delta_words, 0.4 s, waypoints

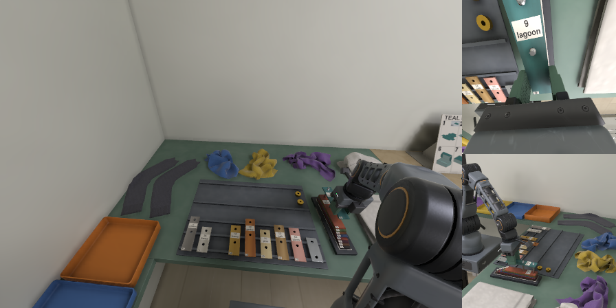R 392 527 381, 0 99 13, 100 1 -1, 35. Base. Camera 628, 0 60 80, 100 0 0

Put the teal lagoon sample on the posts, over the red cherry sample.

R down 6 close 6 B500500500
